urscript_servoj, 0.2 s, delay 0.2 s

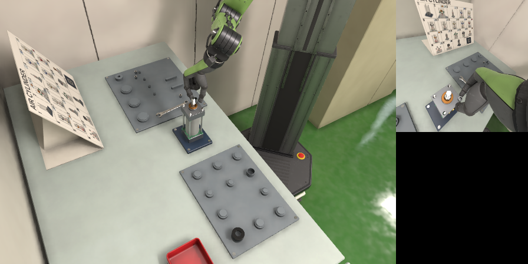R joints -2 26 117 -113 116, 398 -344 159, 29 15 -94, -30 -92 -24, 7, tips 15 31 124, 15 63 126, 7 43 71, -10 40 62. Torso joints 901. Base. Camera 1123 -170 881, -62 -14 -77, -26 97 3
servoj([-0.0330, 0.4511, 2.0495, -1.9645, 2.0162])
rq_move(236)
set_thumb([0.015, 0.031, 0.124])
set_index([0.015, 0.063, 0.126])
set_middle([0.007, 0.043, 0.071])
set_ring([-0.010, 0.040, 0.062])
set_torso([0.901])
set_base([0.000, 0.000, 0.0000])

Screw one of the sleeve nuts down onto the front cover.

servoj([-0.0659, 0.4746, 2.0747, -1.8906, 1.8276])
rq_move(234)
set_index([0.016, 0.063, 0.125])
set_middle([0.007, 0.044, 0.074])
set_ring([-0.010, 0.040, 0.065])
